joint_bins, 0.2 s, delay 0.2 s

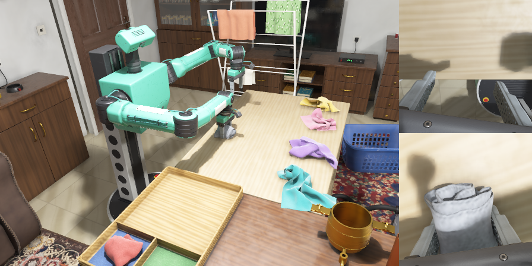R joints 89 1 -95 90 -91 84 -81, 493 136 795, 0 0 -100, -15 -99 0, 60. L joints 110 71 -94 119 103 -101 37, 467 367 962, -1 1 -100, -19 -98 0, 80. Torso joints 491. Base. Camera 1082 -1212 1668, -42 75 -51, 89 45 -7

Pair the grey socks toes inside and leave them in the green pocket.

128 128 128 128 128 128 128 125 128 128 128 128 128 128 128 186 128 128 128 128
